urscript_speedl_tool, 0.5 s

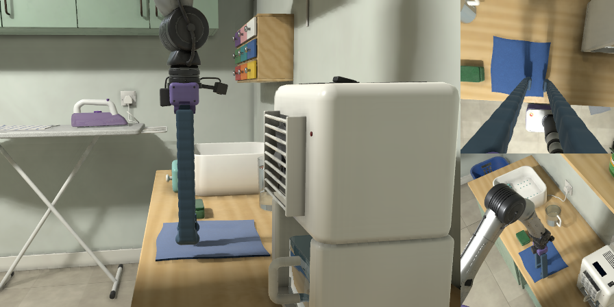R -95 297 864, -1 100 0, 8 0 -100, 45. Camera 357, 0 16 99, 100 1 0

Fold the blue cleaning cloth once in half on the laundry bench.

speedl(in_tool([0.016, -0.001, 0.050, 0.00, 0.00, -0.02]), a=5)
rq_move(194)
